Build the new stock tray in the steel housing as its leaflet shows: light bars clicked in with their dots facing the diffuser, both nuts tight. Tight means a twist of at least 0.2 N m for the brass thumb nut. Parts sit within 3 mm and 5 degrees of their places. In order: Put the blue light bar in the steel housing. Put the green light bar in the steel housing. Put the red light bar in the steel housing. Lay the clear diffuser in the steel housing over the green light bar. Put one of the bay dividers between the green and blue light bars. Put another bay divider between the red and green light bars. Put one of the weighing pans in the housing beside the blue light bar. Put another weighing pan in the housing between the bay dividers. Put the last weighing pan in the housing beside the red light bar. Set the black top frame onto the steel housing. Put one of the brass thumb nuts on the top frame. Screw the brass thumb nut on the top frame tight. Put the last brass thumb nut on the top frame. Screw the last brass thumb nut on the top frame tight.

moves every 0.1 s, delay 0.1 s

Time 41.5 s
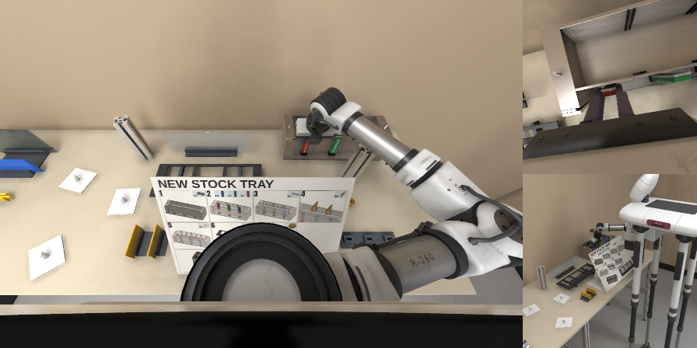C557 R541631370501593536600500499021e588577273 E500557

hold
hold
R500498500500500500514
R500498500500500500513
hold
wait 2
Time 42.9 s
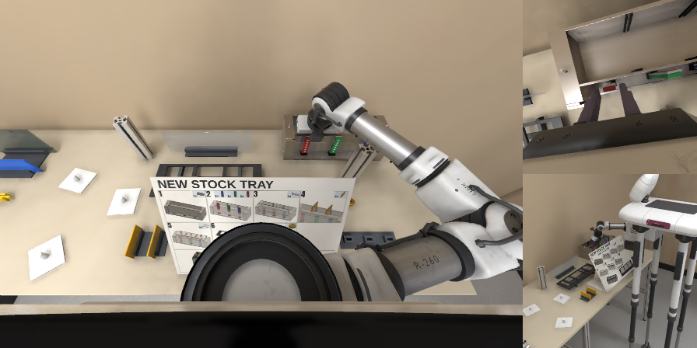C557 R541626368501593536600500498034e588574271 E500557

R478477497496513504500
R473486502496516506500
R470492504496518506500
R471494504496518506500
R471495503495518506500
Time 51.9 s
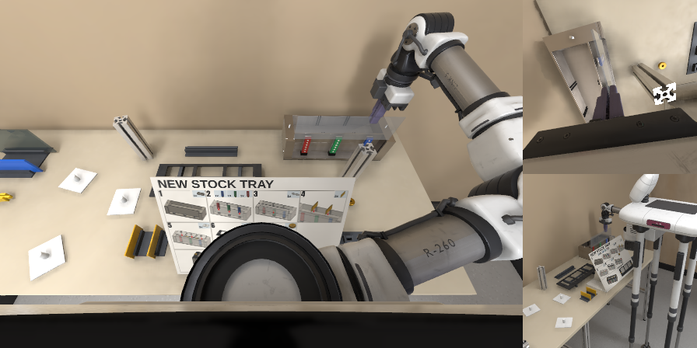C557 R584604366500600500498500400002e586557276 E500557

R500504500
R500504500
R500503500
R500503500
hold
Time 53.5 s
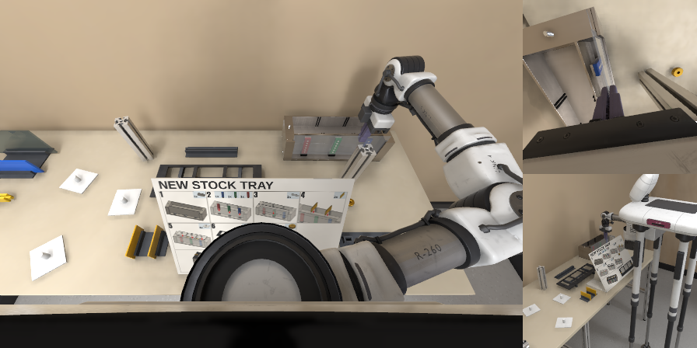C557 R584625366500600500498500400002e587569276 E500557

R499510500
R500505500
hold
hold
R500501500500500500515
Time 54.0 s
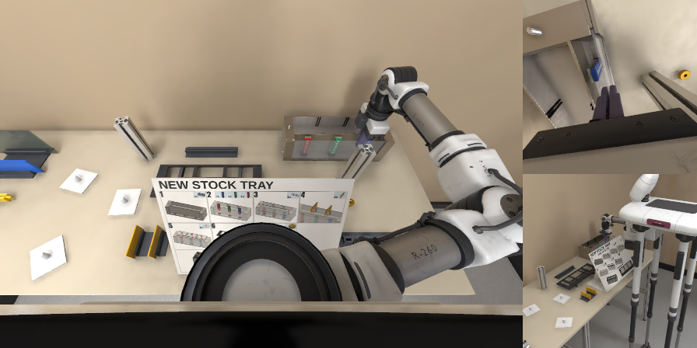C557 R584630366500600500498500400002e587571276 E500557

R500501500500500500511
hold
hold
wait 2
R500500500
hold
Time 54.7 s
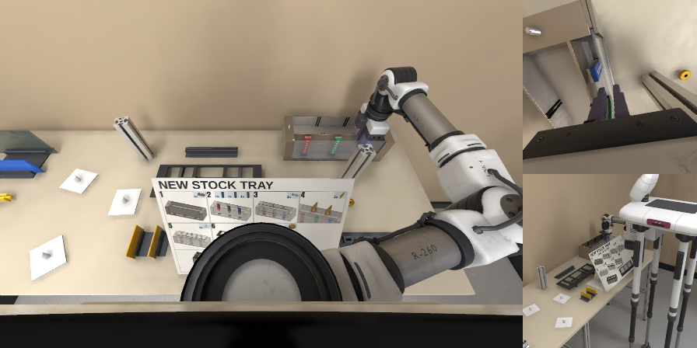C557 R584631366500600500498500400013e587571276 E500557

hold
R500484500
R497469499
R486462495501497500500
R472467491502494500500
R459475488502491500500
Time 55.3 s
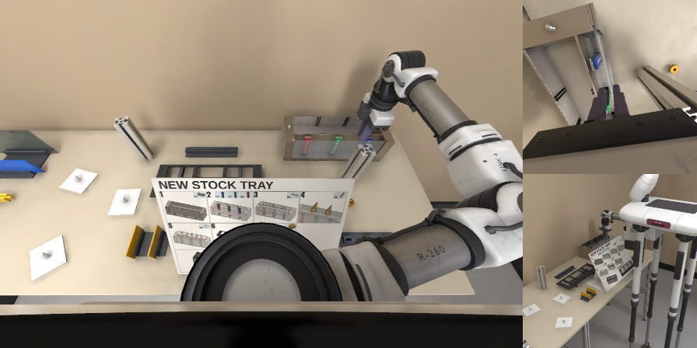C557 R581621365500600501500501400013e587566275 E500557

R450483485502490500505
R445487483502489500500
R445488483502489500500
R446487483503488500500
R446487483503488500505e498497503
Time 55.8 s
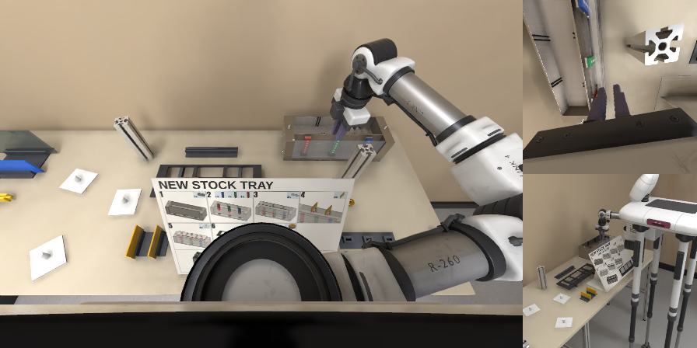C557 R554611357501600506519505402018e588561270 E500557

R446487483502489500500
R446487483502489500500
R445487483502488500500
R445488483502488500500
R445489484502489500503
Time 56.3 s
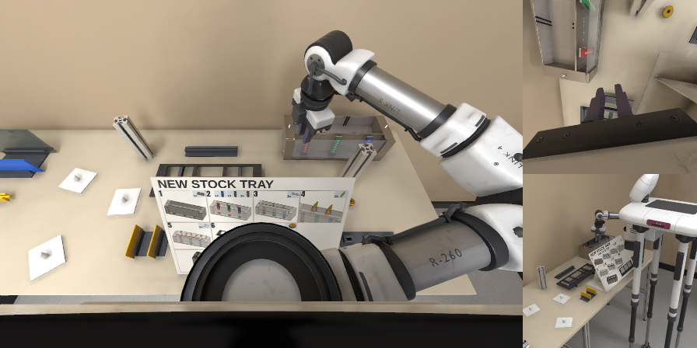C557 R527603348501599510539509408019e586556274 E500557

R446488484502489499500
R446487483503489499496
R446487483503488499500e483486531
R446487483502488499500e480485534
R446487483502489499508e475483537
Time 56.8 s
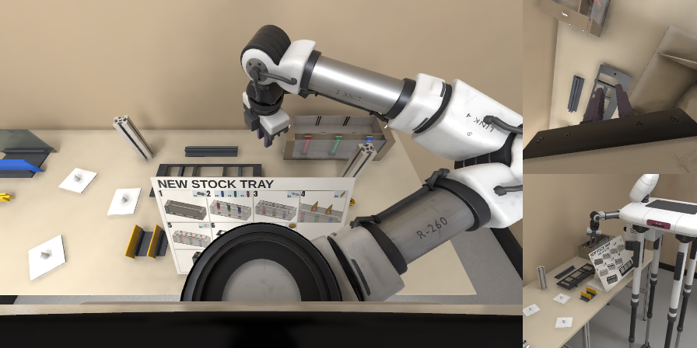C557 R502597340501599515555512417021e580549287 E500557

R446487483502489499500
R446487483502489499500
R446488483502489499500e461481537
R446488483503489498500e456493544
R447488484503488498500e452495542
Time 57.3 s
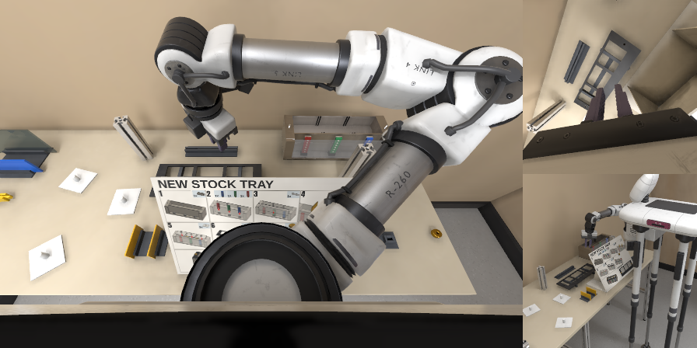C557 R472590330500598519572514432019e564538306 E500557

R446488483503488498500e448490537
R447489482502489498500e444495536
R447492479502488498503e441495532
R449498477503487498500e440494525
R452504472504486497504e437501523
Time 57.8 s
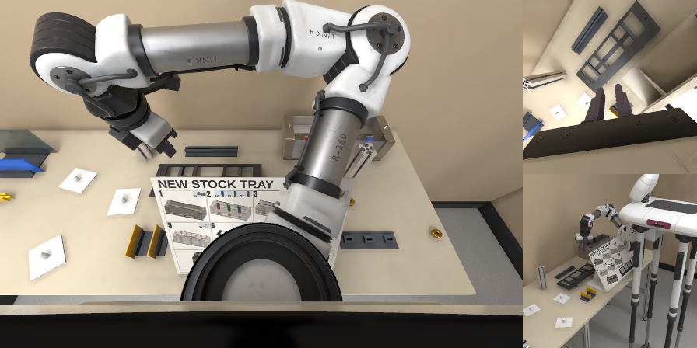C557 R448585322500597523584513447019e536535325 E500557

R457513467504486496500e437506520
R463522465503485496505
R473531463503486496500
R481536462503486497500
R490541463503487497500
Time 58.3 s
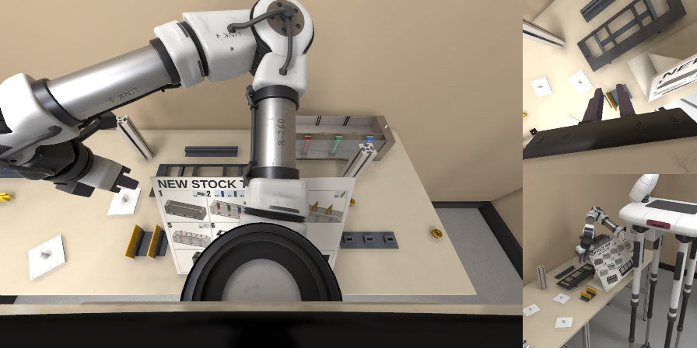C557 R427593306500596529595509470024e506535333 E500557

R496544465503488497500e458513503
R499545465502489497504e456530507
R500545465502490497500e453533505
R500545469502491497497e455526499
R500542474502491497500
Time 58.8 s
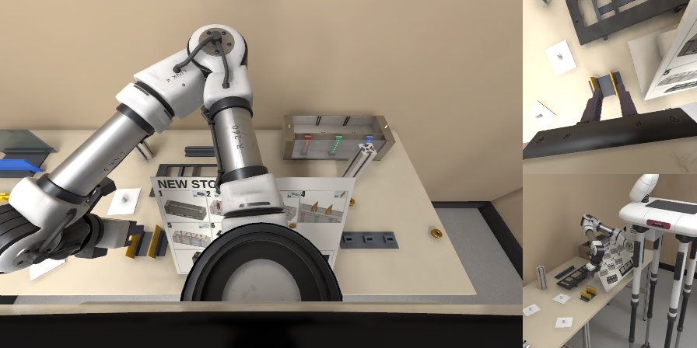C557 R425618286499594535600504492028e483544335 E500557

R500535485501494498500
R500526495500497499507
R500515500
hold
R500500500
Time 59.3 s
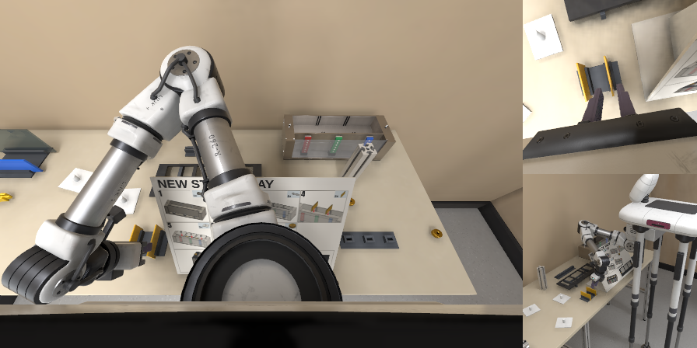C557 R425632280499593536600501499025e470551334 E500557

hold
hold
hold
R499495493500500498500
R499492487500500496500
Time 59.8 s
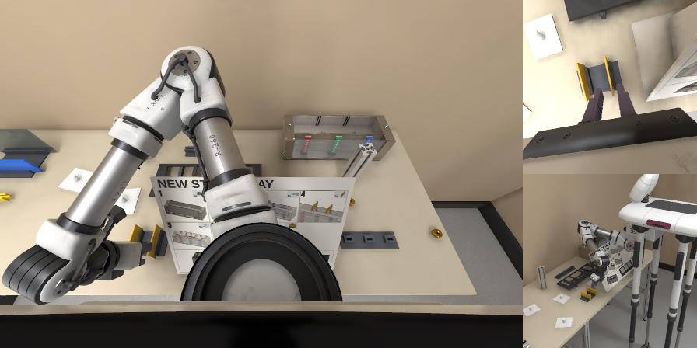C557 R425632281499593536600501499025e471551334 E500557

R498498488500500496500
R500506496501500497500
R500508500
hold
R500500500
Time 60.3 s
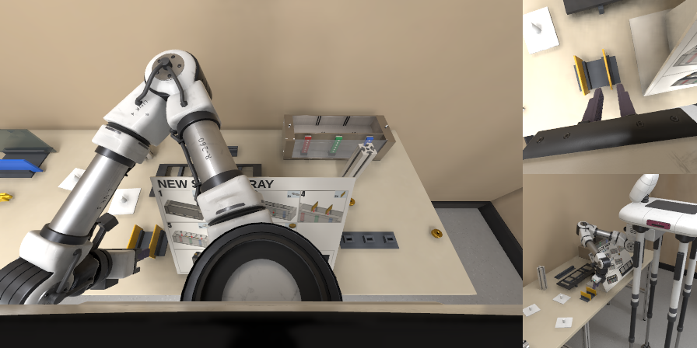C557 R424632277504593537600496499025e465551331 E500557

hold
R501502501
R501510504499500500500
R501518508
R501522510
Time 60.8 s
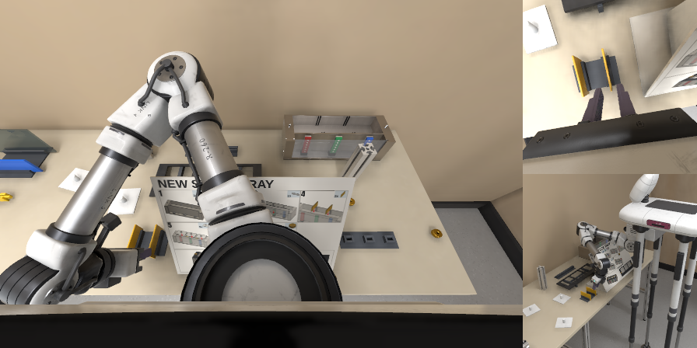C557 R425634278504593536600496499025e465552332 E500557

R501521508
R501517506
R501512505
R501507503
R500503501
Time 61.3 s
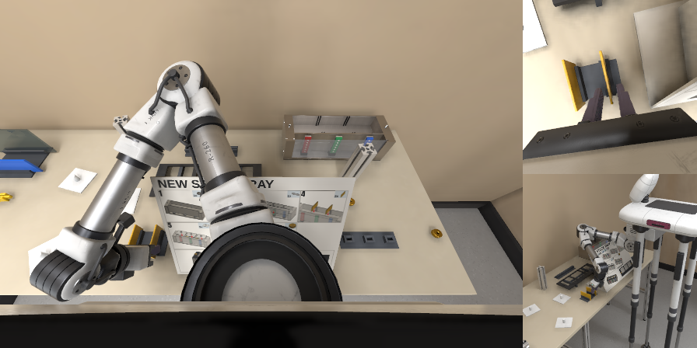C557 R425643282504593536600496499025e467557334 E500557

hold
R500500500500500500475
hold
hold
hold
hold
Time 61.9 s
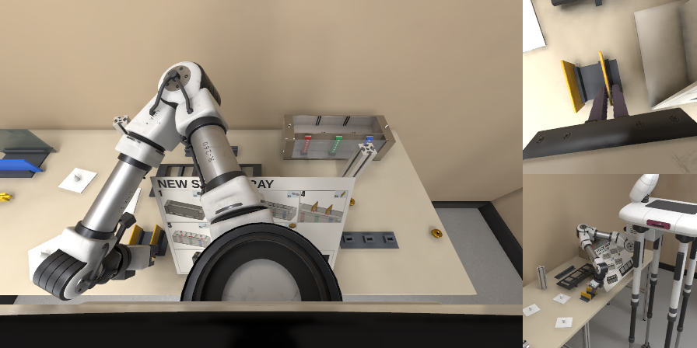C557 R425644282504593536600496499011e467558334 E500557

hold
R501498500
R501491500
R501484500
R501479500
R501478499
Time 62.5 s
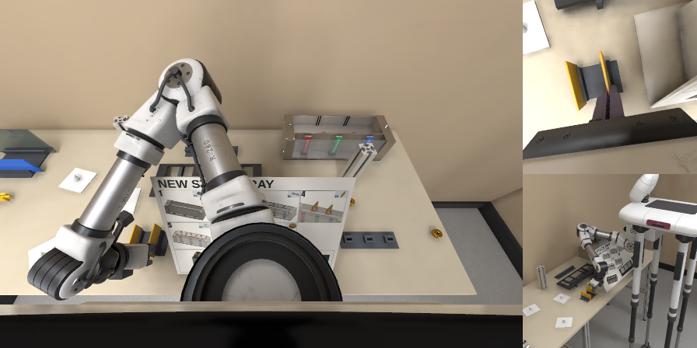C557 R425640282503593536600496500003e468556334 E500557

R500480500
R499483500
R499490501
hold
R500500500
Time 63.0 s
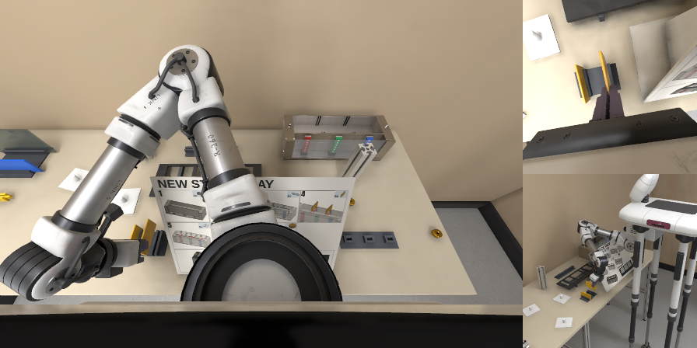C557 R425631282504593536600496499003e470551333 E500557

hold
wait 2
R500487511
R500473523
R500461533
R500457536499500500500
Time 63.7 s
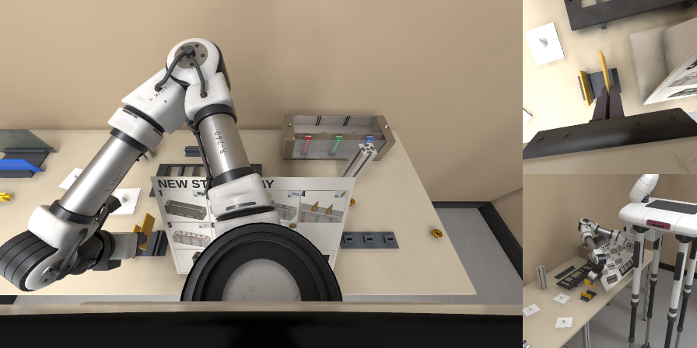C557 R425626286504593536600496500003e476547334 E500557

R500455538
R502456538e541488501
R506458539500500500500
R513461539499501500500
R522465540
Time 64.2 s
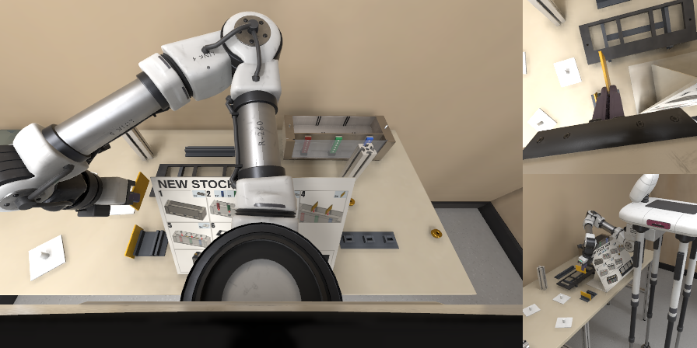C557 R426604305504594534600496500003e498540335 E500557

R530471539499500501500
R538479537
R545486534e560512489
R550494530e560516485
R552500526499501500500e561518480
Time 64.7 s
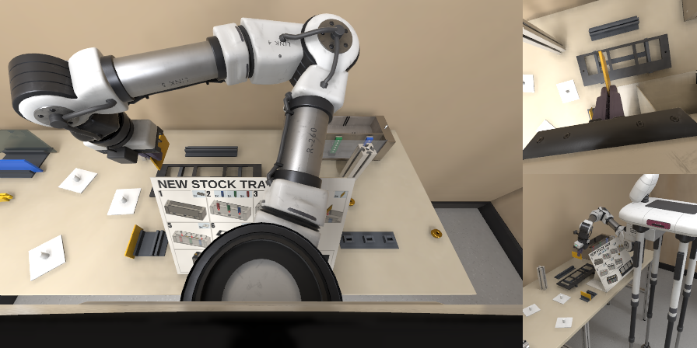C557 R442591324502594533600498500003e527541331 E500557

R554504523e562505468
R555506522e560505463
R554507521
R553508521499500500500
R553508522499500500500
